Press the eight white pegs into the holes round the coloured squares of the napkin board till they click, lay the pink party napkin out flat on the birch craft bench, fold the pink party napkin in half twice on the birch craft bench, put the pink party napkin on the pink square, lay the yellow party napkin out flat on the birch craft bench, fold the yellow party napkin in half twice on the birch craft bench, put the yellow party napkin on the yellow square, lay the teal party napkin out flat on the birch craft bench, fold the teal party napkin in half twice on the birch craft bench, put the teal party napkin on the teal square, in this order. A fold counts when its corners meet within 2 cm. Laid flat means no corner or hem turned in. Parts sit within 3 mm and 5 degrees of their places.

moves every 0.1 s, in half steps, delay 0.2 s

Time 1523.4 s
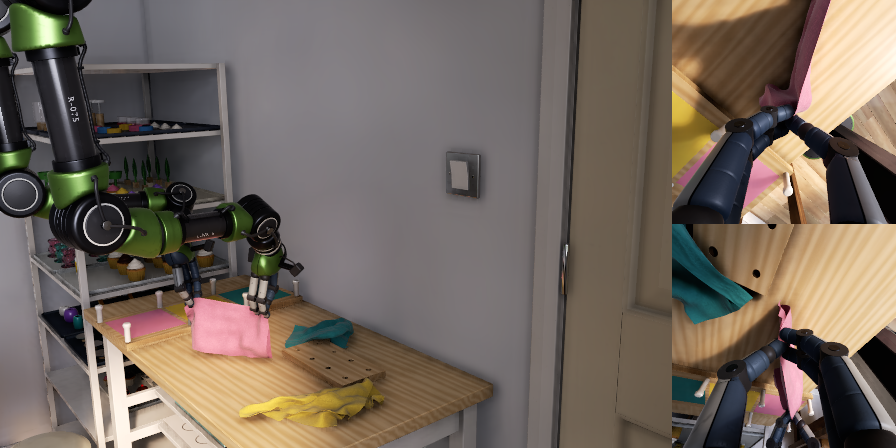C512 R457622597486599507460500408000t500495646i512504647m488503646e398553516 L414622617520597489482493402000t500510645i512502646m488499646e330553601

R483536470497504495500 L483536470504506503500
R484534468 L482536470504504503500
R484534468498504498500 L482536468504504503500
R484532468498504498500 L482534468502504502500
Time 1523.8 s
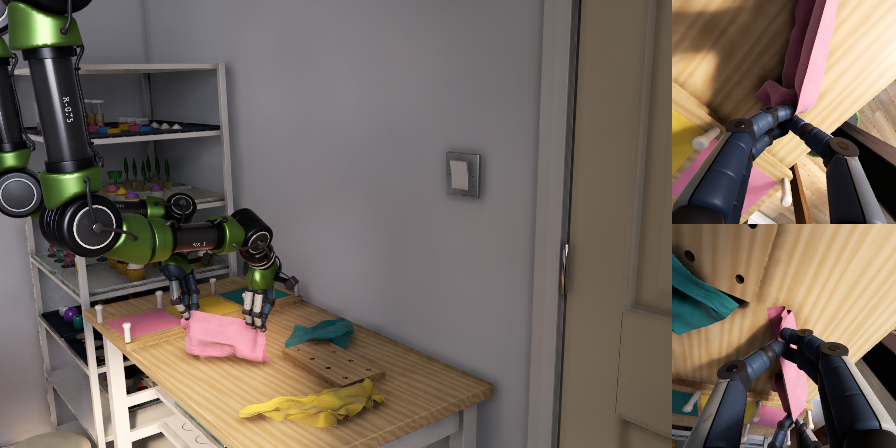C512 R455628593488599506458501409000t500495646i512504647m488503646e395553514 L412628614518598491478495402000t500510645i512502646m488499646e330553601

R484534468 L482532468502506502500
R482534466498502498500 L480532467
R482530466499502496500 L480532466502504502500
R481528464 L480530466504504503500
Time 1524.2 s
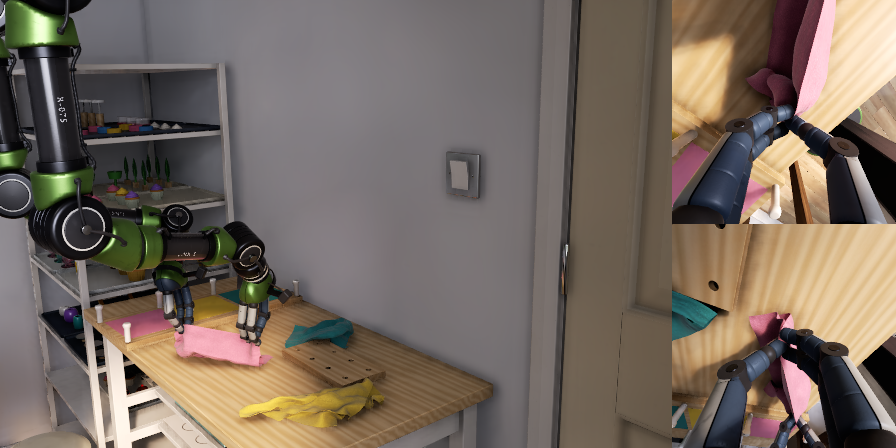C512 R453634587489599505456500410000t500495646i512504647m488503646e392553511 L409634608516598492476496403000t500510645i512502646m488499646e328553600

R481526464 L481526464504506503500
R481524464498502498500 L481524464504506503500
R479524463 L479524461
R479522463498500498500 L481522462502504502500
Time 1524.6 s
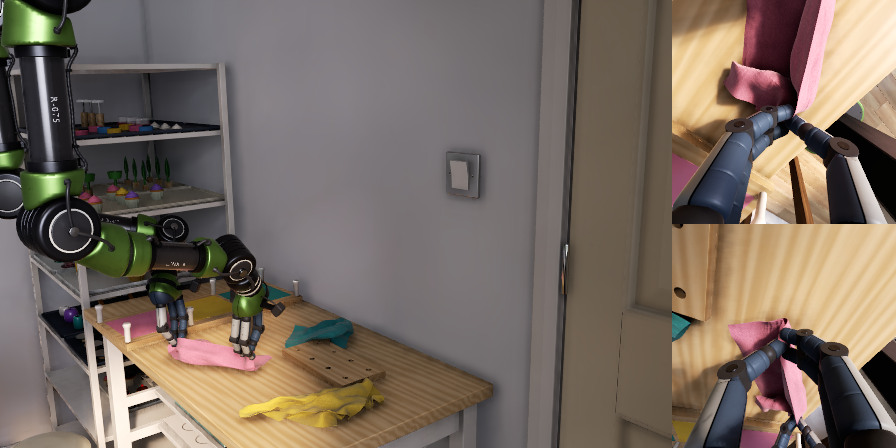C512 R450639582491599505456500410000t500495646i512504647m488503646e389553507 L406640603515599493474497404000t500510645i512502646m488499646e326553599

R482518466 L482516466
R485512473 L487510473
R491504482 L489506484
hold
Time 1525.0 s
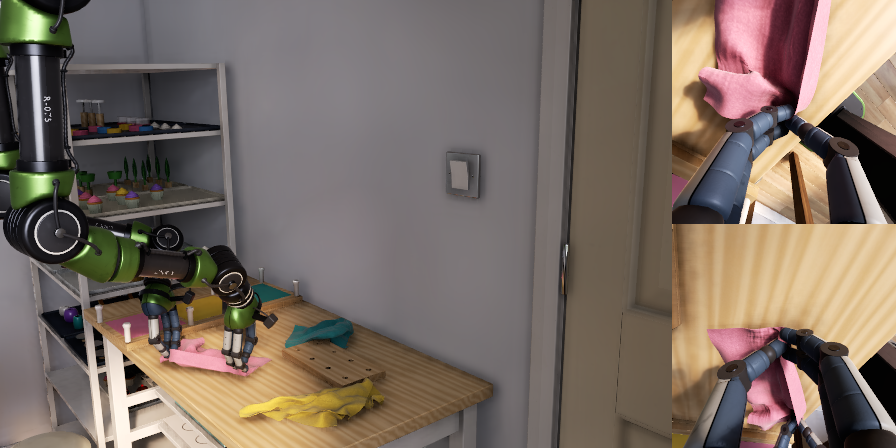C512 R447643576492600504456500410000t500496646i512504647m488503647e385553504 L404643596513599494471498404000t500510645i512502646m488499646e325553599

L496500497
hold
R498500500
hold
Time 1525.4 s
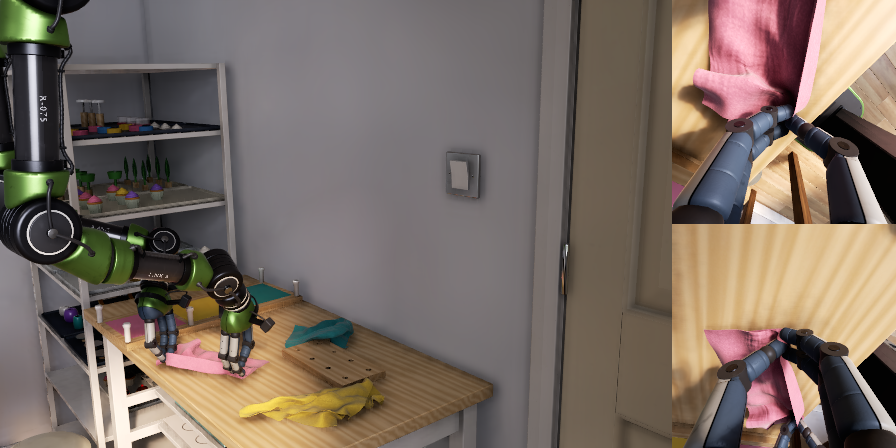C512 R446644574492600504456500410000t500496646i512504647m488503647e384552503 L402644594513599494471498404000t500510645i512502646m488499646e324553599

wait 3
Lt500471482i500519487m500522486
Lt500486492i500503495m500506495
Lt500505499i500484500m500487500
Lt500513501i500479501m500482501
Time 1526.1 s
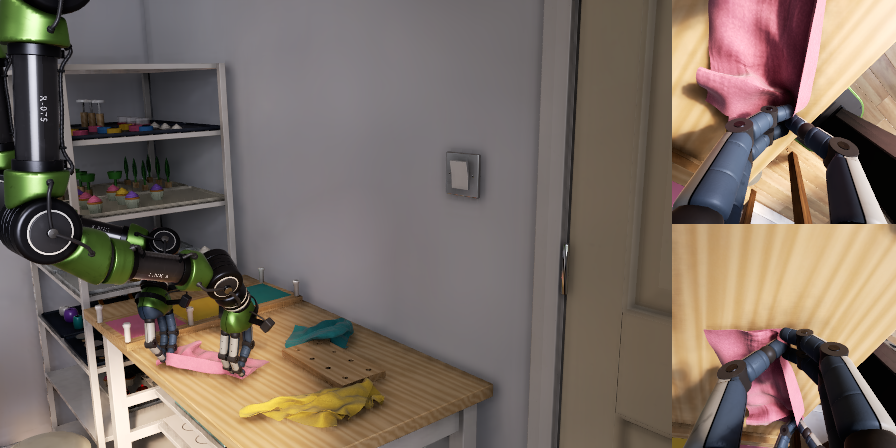C512 R446644574492600504456500410000t500496646i512504647m488503646e384552503 L402644594513599494471498404000t500510645i512502646m488499646e324553599

Lt500516502i500478501m500479501
Lt500511502i500486501m500486501
Lt500504500i500494500m500494500
Li500499500m500499500
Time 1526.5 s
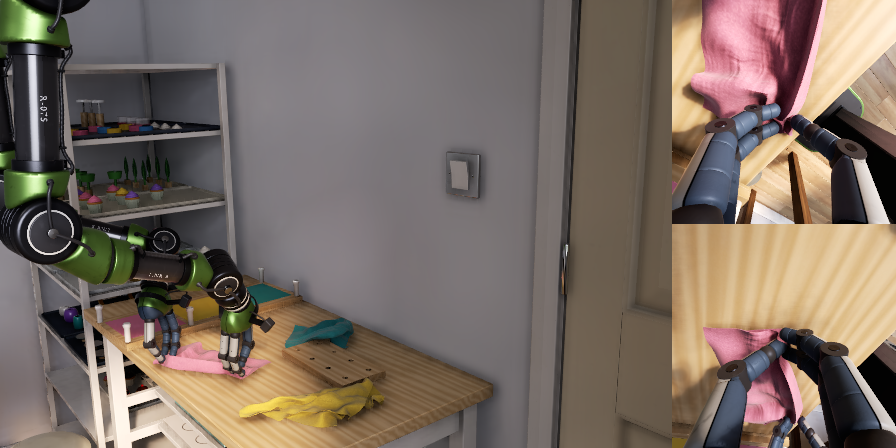C512 R446644574492600504456500410000t500496646i512504647m488503646e384552503 L402644594513599494471498404017t500519645i512484646m488484646e324553599

Lt500499500m500501500
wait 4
L498490502
L495480503
L491468506
L488460510
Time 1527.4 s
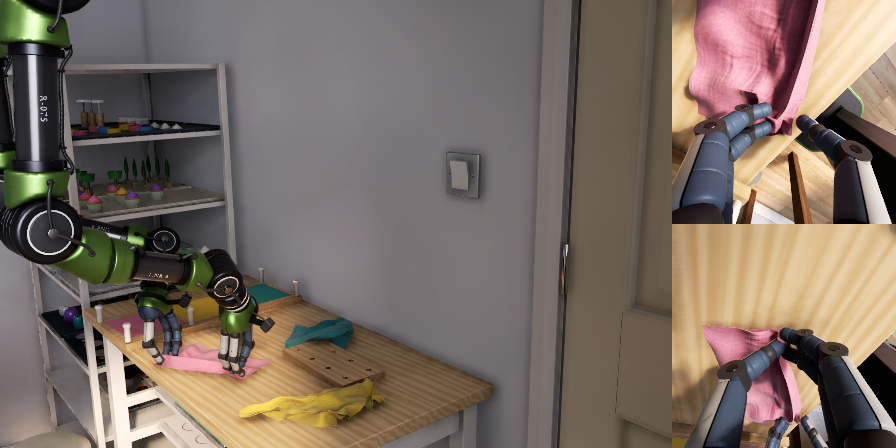C512 R446644574492600504456500410000t500496646i512504647m488503646e384552503 L402644594513599494471498404026t500522646i512478646m488479646e324553599

L488458518
L491462525
L495468534
L499470538
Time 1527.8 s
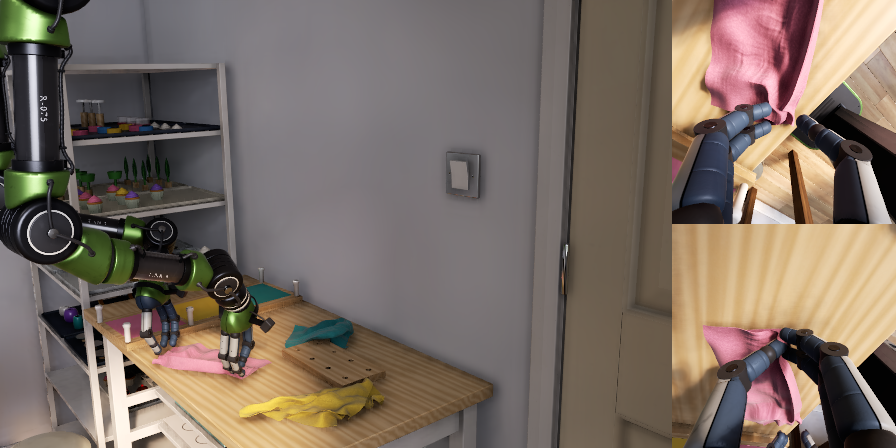C512 R446644574492600504456500410000t500496646i512504647m488503646e384552503 L401638596513599493471497404026t500522646i512478646m488479646e320553598

L498472540502502502500
L500474539
L500478533
Rt500533476 L499484524
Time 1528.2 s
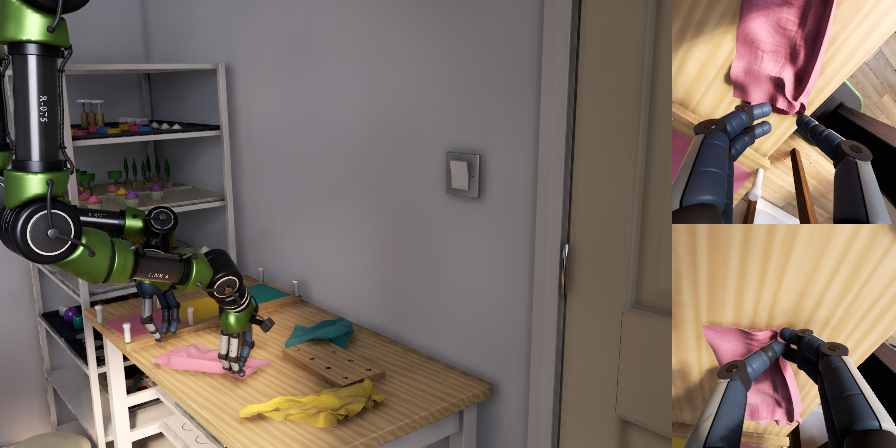C512 R446644574492600504456500410000t500496646i512504647m488503646e384552503 L401633602513599493471497404026t500522646i512478646m488479646e320553597

L499490514
hold
hold
hold
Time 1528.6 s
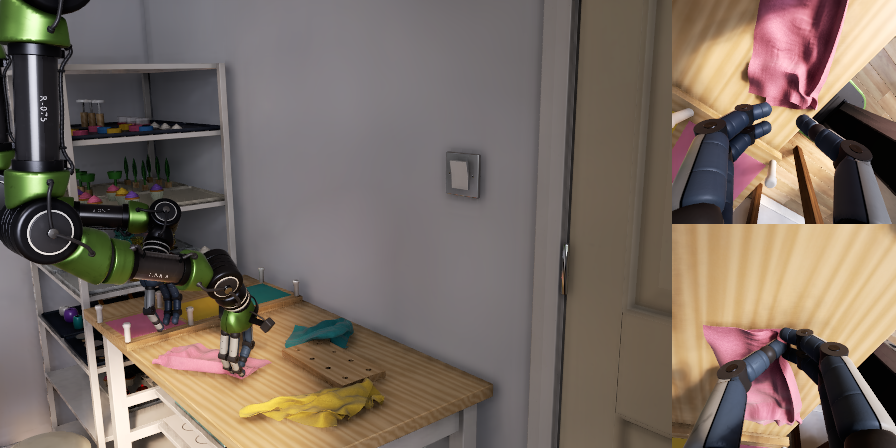C512 R446644574492600504456500410000t500496646i512504647m488503646e384552503 L401630607512599494470498405026t500522646i512478646m488479646e321553597

Ri500474484
Rt500522485i500483490m500484490
Rt500501495i500502497m500503497
Rt500484500i500515500m500516500
Rt500482501i500518501m500518501
Rt500481502i500517501m500518502
Rt500492501i500508501m500508501
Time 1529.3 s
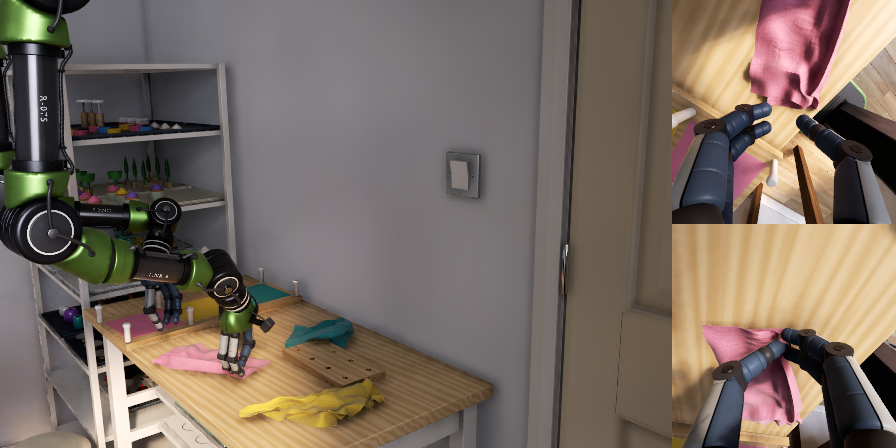C512 R446644574492600504456500410000t500493643i512507645m488507645e384552503 L401630607512599494470498405026t500522646i512478646m488479646e321553598

Rt500498500i500502500m500502500
Rt500502500i500499500
hold
Rt500501500m500499500
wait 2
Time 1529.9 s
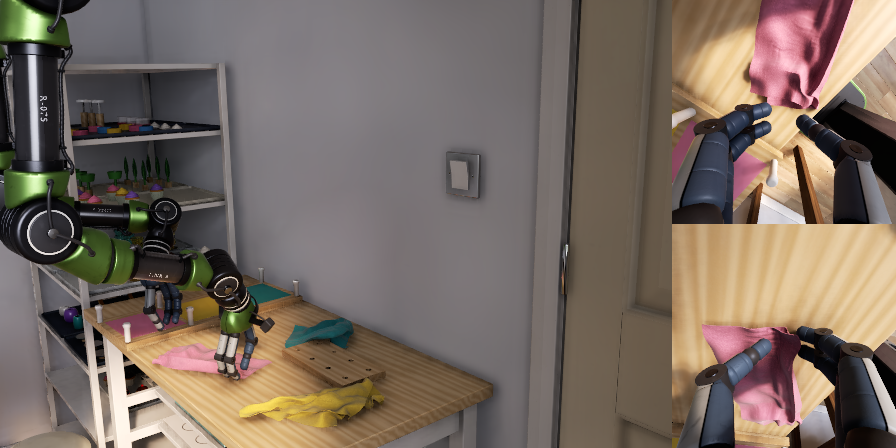C512 R446644574492600504456500410026t500478646i512521647m488521647e384552503 L401630607512599494470498405026t500522646i512478646m488479646e321553598

R500486498 L498498502t500509500i500492500m500491500
R503474496 L497498505t500517500i500484500m500483500
R506462499 L496498511
R507456505 L493498515i500490500
R507456518500496500500 L493500517500498500500
R506458532500492500500 L494500519
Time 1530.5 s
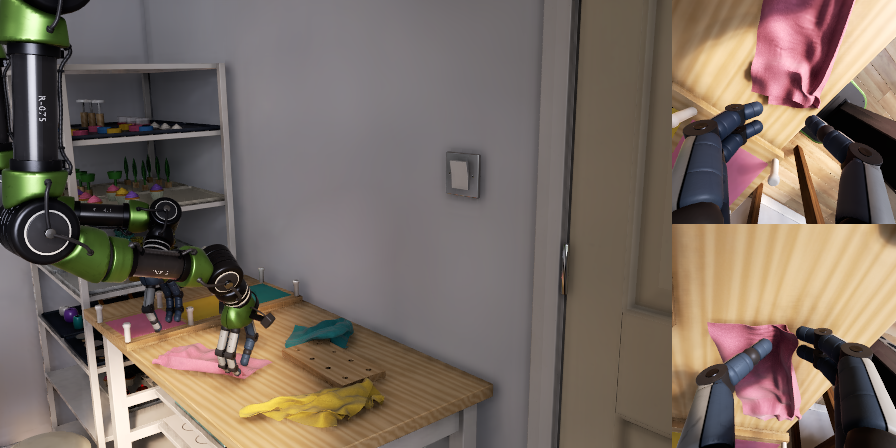C512 R446641573492600504456500410026t500478646i512521647m488521647e383552502 L400630608512599494470498405052t500535646i512467646m488466647e321553597

R506462542502488500500 L495500517500498500500
R507464548502488500500 L493500517500496500500
R506466550502488500500 L493500517
R504468550500488500500 L493498515
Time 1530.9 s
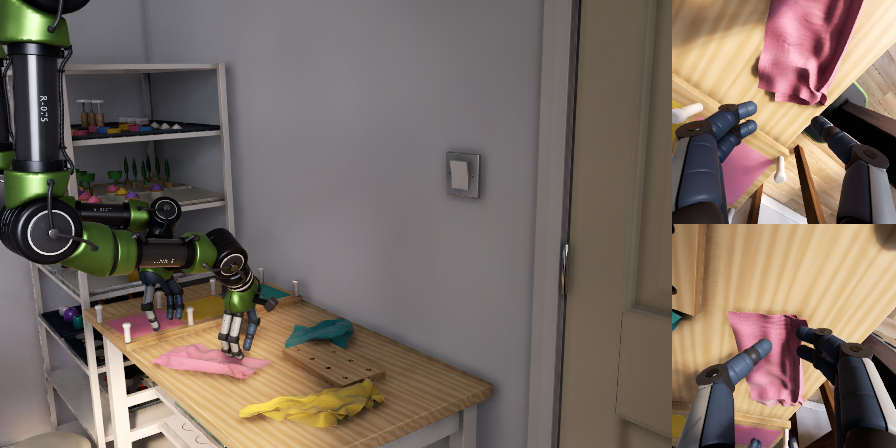C512 R448634578492600504459500409026t500478646i512521647m488521647e385552503 L400630611512599494471498404059t500539646i512463646m488462646e322553597

R504472542500490500500 L493498513500498500500
R502478531 L496498509
R502484519502496500500 L497498505
R500492508
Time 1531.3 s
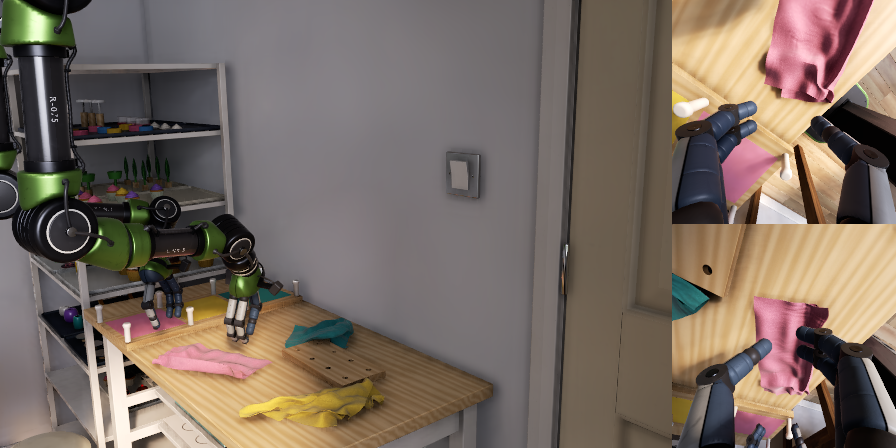C512 R449629586492600504465501406026t500478646i512521647m488521647e389553507 L399630614512599494473497404059t500539646i512463646m488462646e322553597

hold
L498500500
hold
hold
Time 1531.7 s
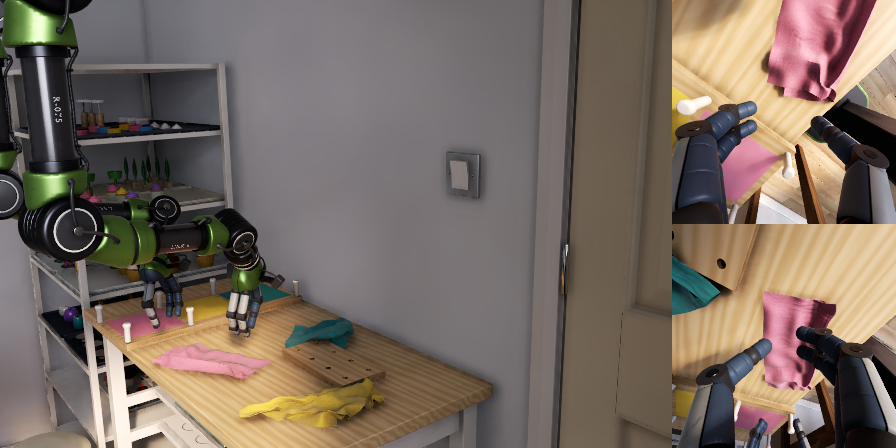C512 R449627589492600504467501406026t500478646i512521647m488521647e390553508 L398629615512599494473497404059t500539646i512463646m488462646e322553597

hold
Rt500496500i500504500m500504500
Rt500487500i500512500m500512500
Rt500480500i500520500m500520500
Rt500477500i500523500m500523500
hold
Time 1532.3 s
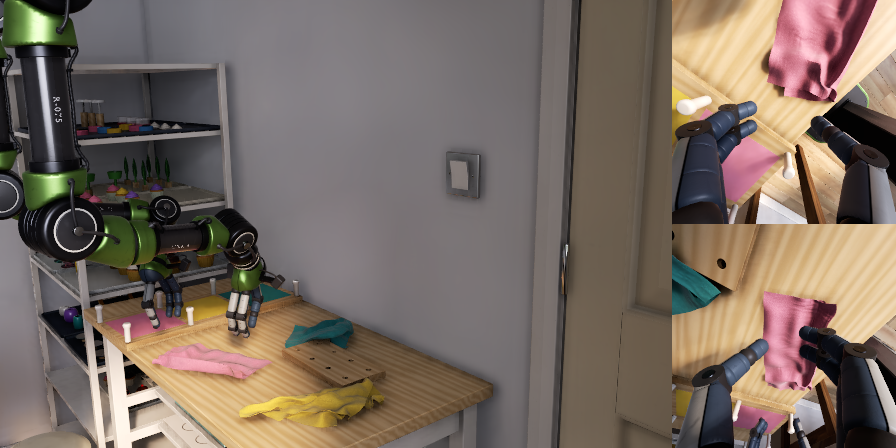C512 R449627589492600504467501406040t500471646i512528647m488527647e390553508 L398630615512599494473497404059t500539646i512463646m488462646e322553597

hold
hold
Rm500502500
hold
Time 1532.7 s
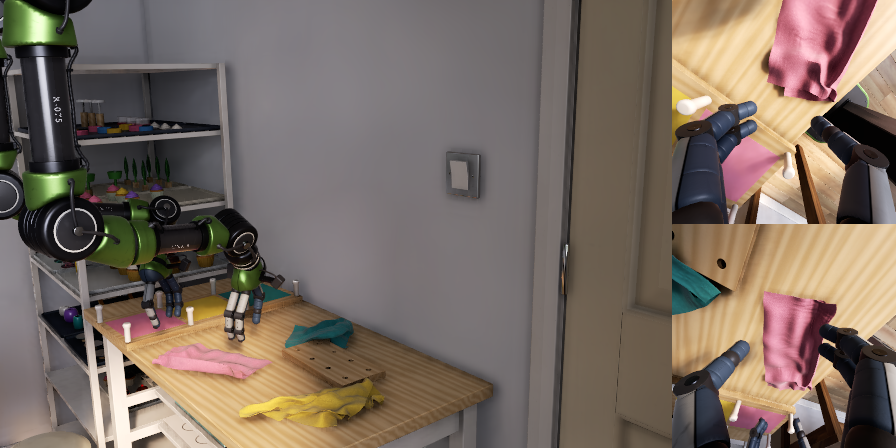C512 R449627589492600504467501406079t500451646i512547647m488547647e390553508 L398630615512599494473497404059t500539646i512463646m488462646e322553597

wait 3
L502500498500490500500t500492500i500508500m500508500
L504500499500482502500t500488500i500512500m500512500
L511502498500470502500t500488500i500512500m500512500
L513502496499464504500t500497499i500502500m500502500
L517504497499458504500t500486496i500510498m500511498
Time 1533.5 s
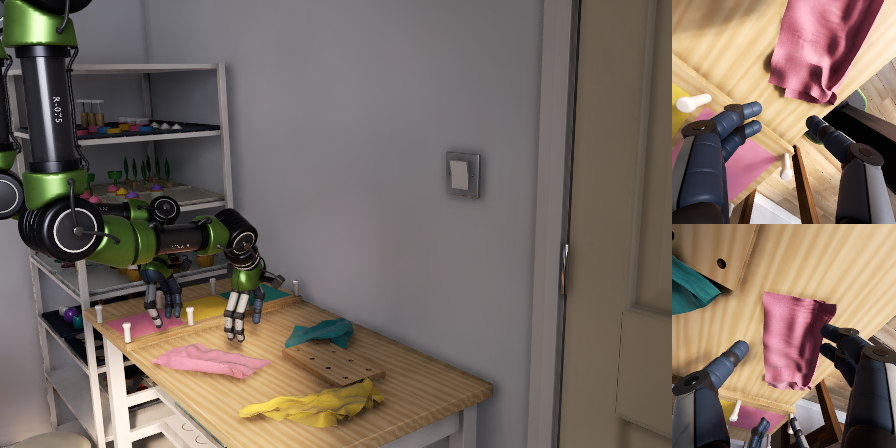C512 R449627589492600504467501406079t500451646i512547647m488548647e390553508 L399630615512599495479497402044t500531646i512470646m488470647e322553597

L517506497501456504500t500497500i500501500m500502500
L519506498501456504500t500485496i500512497m500512497
L519506498501456504500t500503502i500500501m500500501
L519504498501456504500t500494498i500506499m500506499
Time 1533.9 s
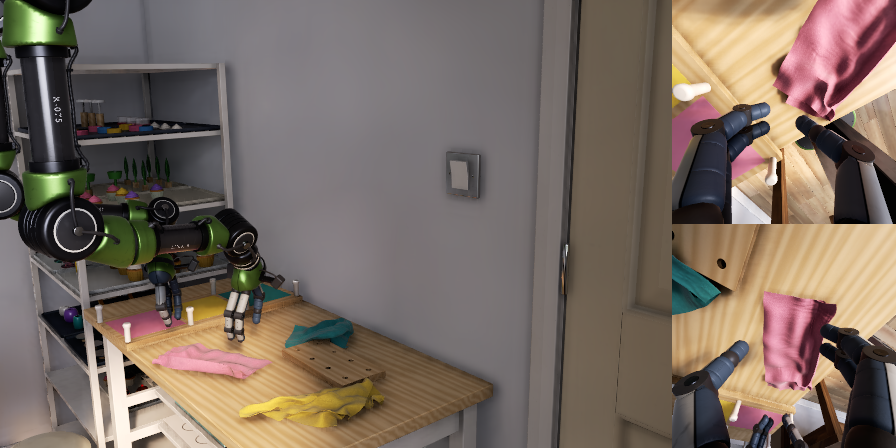C512 R449627589492600504467501406079t500451646i512547647m488548647e390553508 L402631615510599497503497400028t500522644i512477646m488477646e321553597

L516504499501456504500t500507503i500497502m500496502
L516504499501456504500m500497501
L517506497499456504500
L515506497499456504500t500502500
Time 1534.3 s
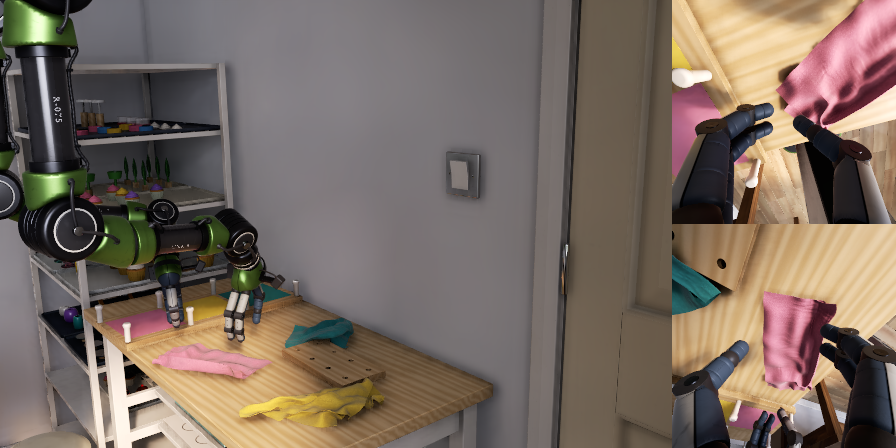C512 R449627589492600504467501406079t500451646i512547647m488548647e390553508 L405632615507600500528498404023t500520644i512480646m488480646e321553597

L515506497502456502500i500499500
L515504497502456502500
L515504497501456504500
L519508498499456504500
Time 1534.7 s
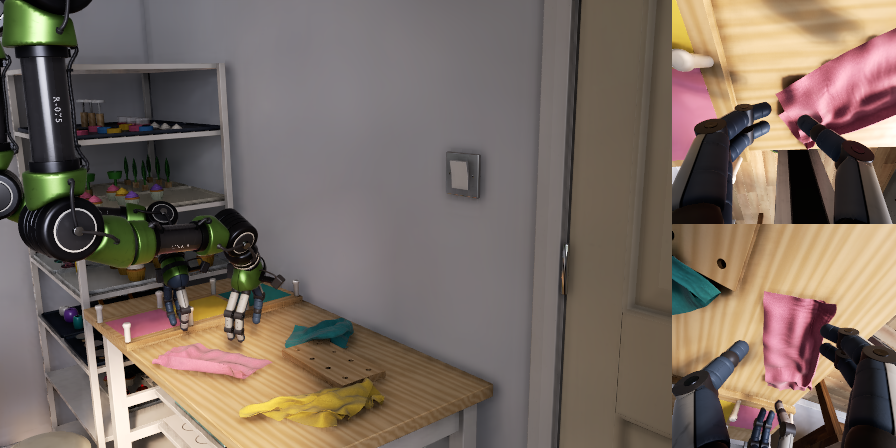C512 R449627589492600504467501406079t500451646i512547647m488548647e390553508 L408633615504600502552499415029t500524645i512478647m488477647e320553597

L523512498499456504500
L523516498498456502500
L520516500498456502500
L518516500498456502500
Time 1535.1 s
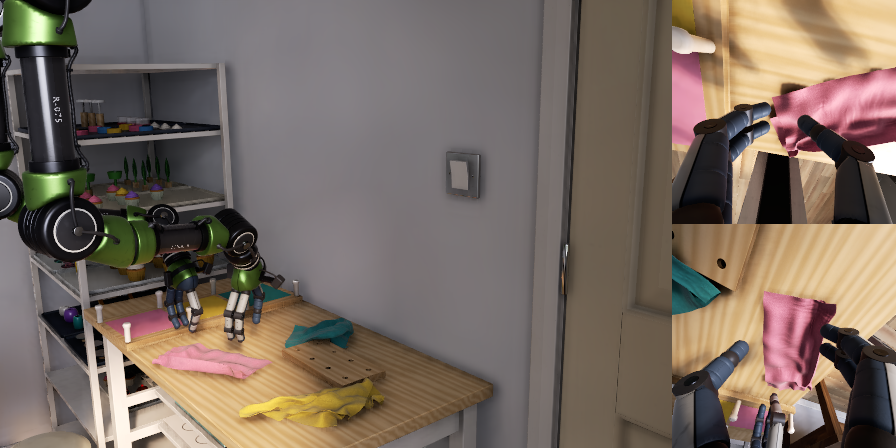C512 R449627589492600504467501406079t500451646i512547647m488548647e390553508 L411635614501600502572501431029t500524645i512477647m488477647e320553597

L517516497500458502500
L513514496500462502500
L511512496500470500500
hold
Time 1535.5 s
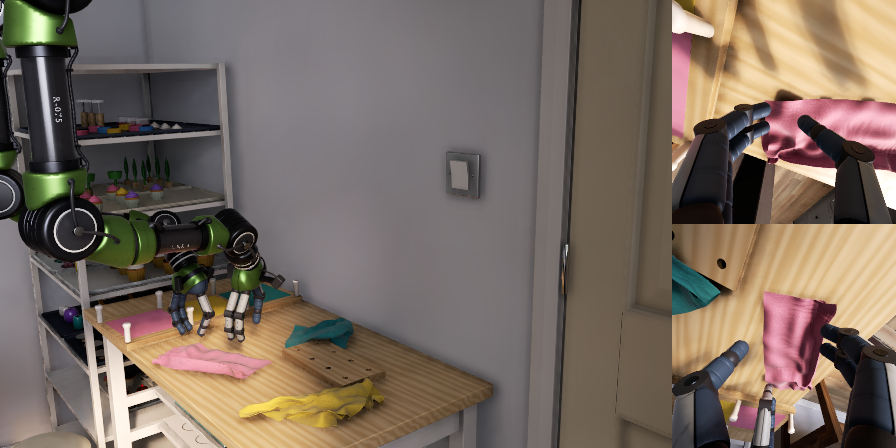C512 R449627589492600504467501406079t500451646i512547647m488548647e390553508 L415638615499600501587501451029t500524645i512477647m488477647e322553598

hold
hold
hold
L498500500500500500500
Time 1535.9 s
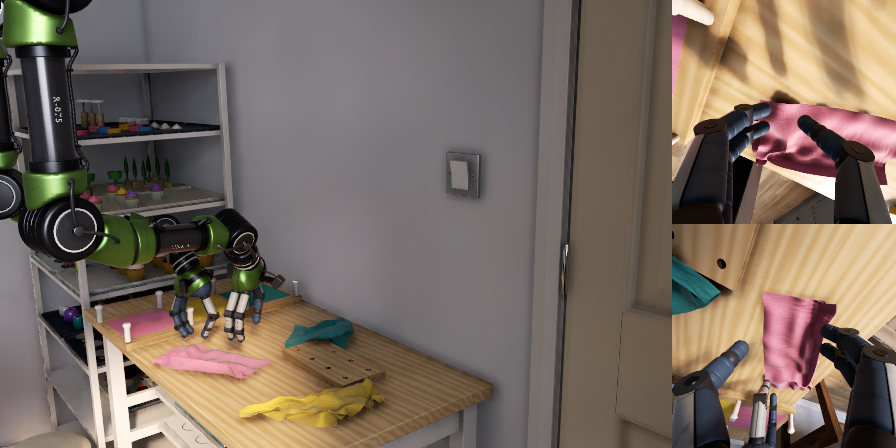C512 R449627589492600504467501406079t500451646i512547647m488548647e390553508 L416639614499600501592501460029t500524645i512477647m488477647e322553598

hold
L500502500
L498506500
L498510500
L498512500
L498512500
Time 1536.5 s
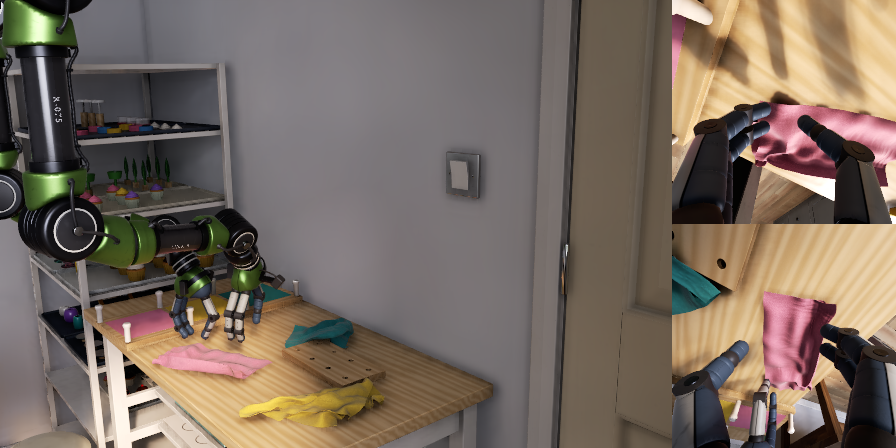C512 R449627589492600504467501406079t500451646i512547647m488548647e390553508 L416640614499600501592501460029t500524645i512477647m488477647e323553598

L500512500
L498512500
L498514500
L498514500
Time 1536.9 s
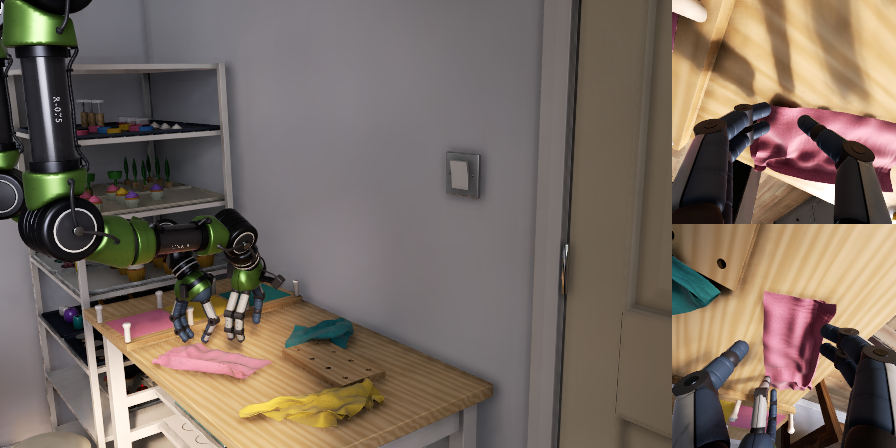C512 R449627589492600504467501406079t500451646i512547647m488548647e390553508 L416642614499600500592501460029t500524645i512477647m488477647e323553599

L498514500
L498514498
L498512498
L498512498
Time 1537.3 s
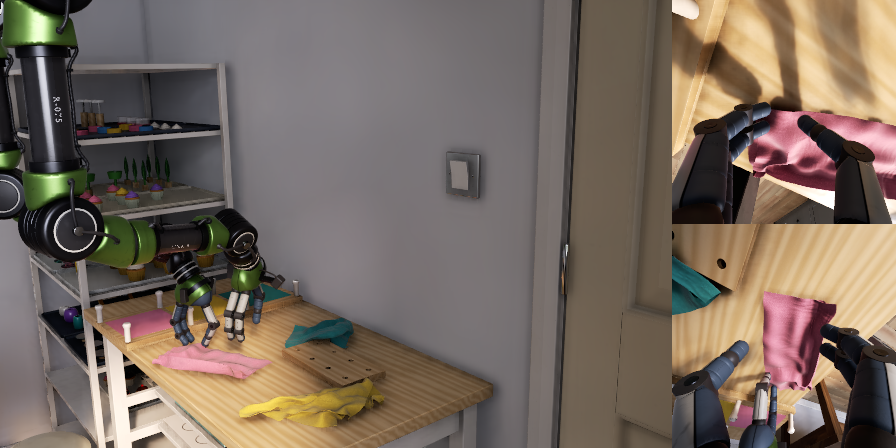C512 R449627589492600504467501406079t500451646i512547647m488548647e390553508 L416644614499600501592501460029t500524645i512477647m488477647e324553599

L498510500
hold
L498498500
Lt500501501
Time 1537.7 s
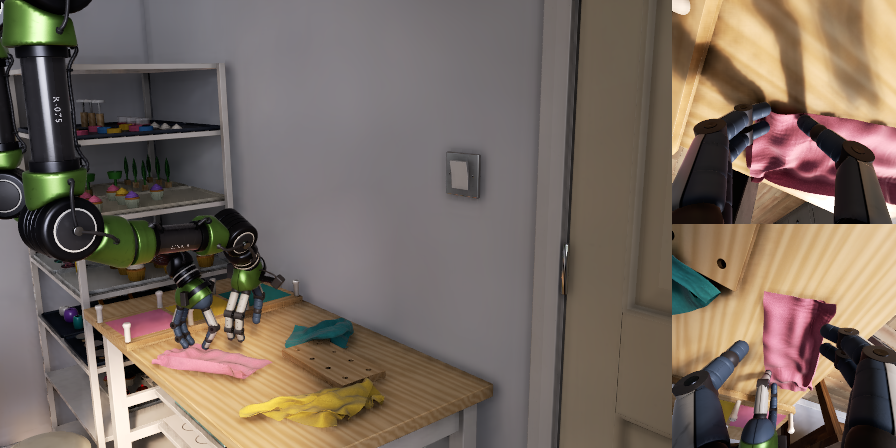C512 R449627589492600504467501406079t500451646i512547647m488548647e390553508 L416646614499600500592501460029t500524645i512477647m488477646e325553599

hold
hold
hold
hold
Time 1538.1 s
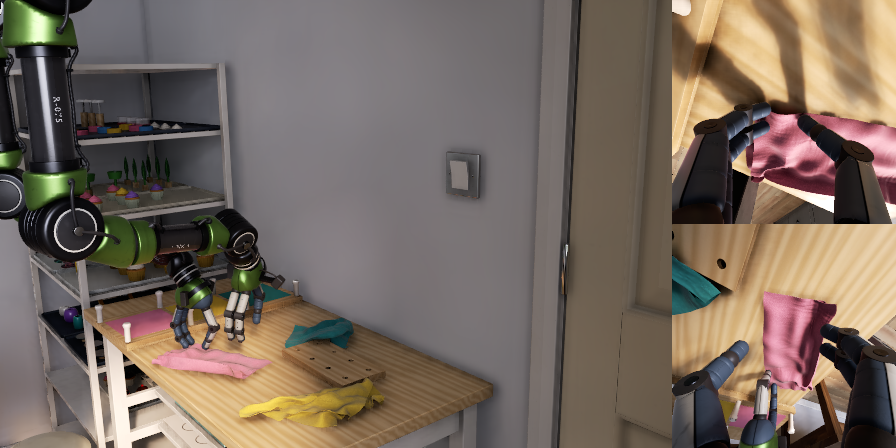C512 R449627589492600504467501406079t500451646i512547647m488548647e390553508 L416646614499600500592501460030t500524646i512477647m488477647e325553599

L498502500
hold
L498504500500500502500
hold
Lt500501500
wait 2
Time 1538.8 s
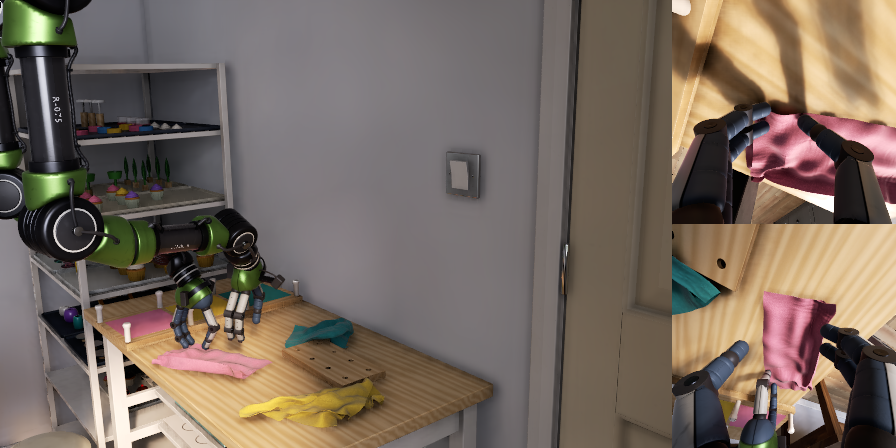C512 R449627589492600504467501406079t500451646i512547647m488548647e390553508 L416646614499600500592501460029t500524646i512477647m488477647e325553599

Lt500496500i500505500m500505500
hold
Li500505500m500505500
L496504499t500495500i500505500m500505500
L496506499t500495500i500505500m500505500
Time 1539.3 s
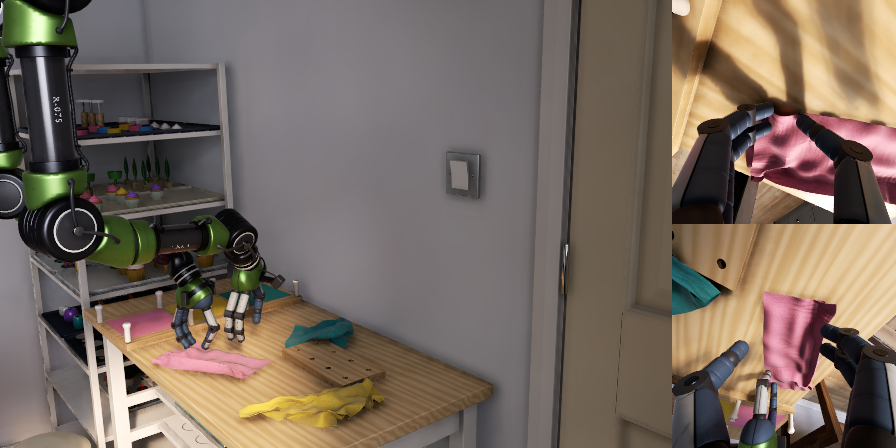C512 R449627589492600504467501406079t500451646i512547647m488548647e390553508 L416646614498600500592501460024t500522645i512481647m488480647e326553599

Li500505500m500505500
Lt500495500i500505500m500505500
L494504499t500495500i500505500m500505500
Lt500495500i500505500m500505500
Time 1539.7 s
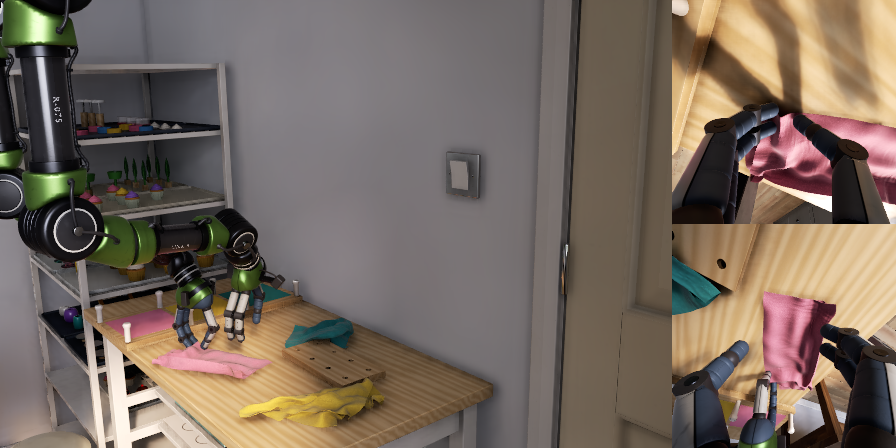C512 R449627589492600504467501406079t500451646i512547647m488548647e390553508 L416646614499600500592501460015t500518645i512486647m488485647e326553599

Lt500495500i500505500m500505500
Lt500495500i500505500m500505500
Lt500495500i500506500m500505500
Lt500495500i500506500m500505500
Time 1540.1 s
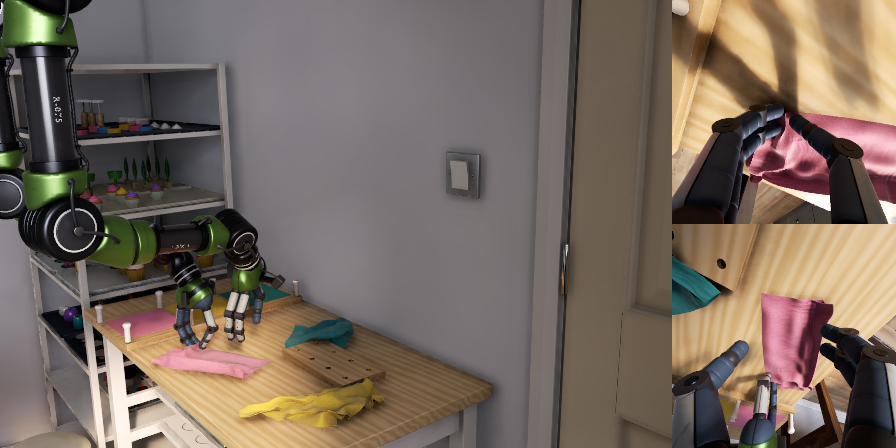C512 R449627589492600504467501406079t500451646i512547647m488548647e390553508 L416646614499600500592501460005t500514646i512492647m488491647e326553599

Lt500495500i500506500m500505500
Lt500494499m500506499
Lt500497499i500503499m500502499
Lt500493497i500506497m500505498
